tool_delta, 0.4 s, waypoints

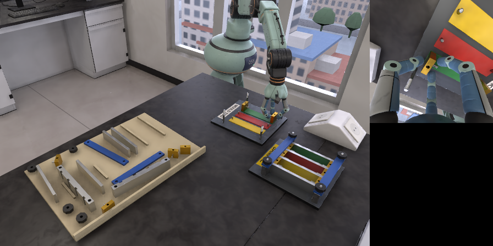R 381 684 1027, 6 100 -6, -75 9 65, 30, tips 0 -25 146, 18 11 146, -18 11 146. Base. Camera 733, 0 58 82, 100 0 0

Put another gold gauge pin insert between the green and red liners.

R500499492500500500501t500502500i501500501m499500501 B500500500
